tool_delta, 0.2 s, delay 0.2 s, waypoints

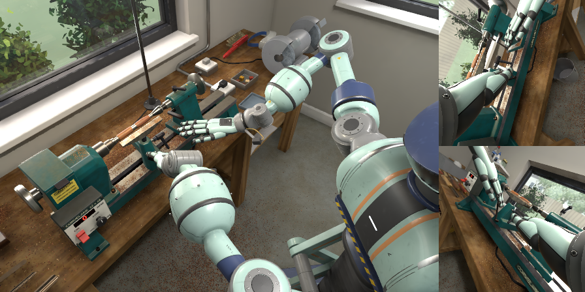R -32 746 687, -42 91 2, -91 -42 3, 30, tips 55 104 74, 27 144 97, 4 154 102, -17 149 93. L -153 708 501, -34 93 -15, 30 -4 -95, 30, tips 55 -104 75, 27 -143 97, 5 -153 102, -18 -145 98. Camera 1643, 1 74 68, 100 -2 0

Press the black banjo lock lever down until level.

R525474501500509481501i500499501m500500500r499496505 L494502545512519496501t500500500i500500500m500501500r500500500
